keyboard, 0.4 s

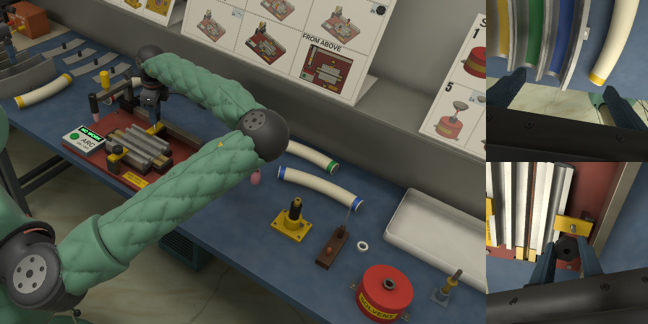R -212 854 1108, 0 100 0, 14 0 99, 31. L -787 825 1377, 0 100 0, 80 0 -61, 110. Camera 992, 6 68 73, 100 -8 0

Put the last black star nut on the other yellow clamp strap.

R> a4 f11 w10 q3 x30
